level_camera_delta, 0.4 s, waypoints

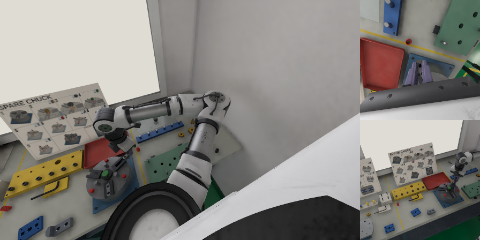R -238 516 258, 0 100 0, 83 0 -56, 11. Base. Head -26 49. Camera 1466, 0 75 66, 100 0 0

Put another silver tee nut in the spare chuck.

R498499497500500500489 B500500500
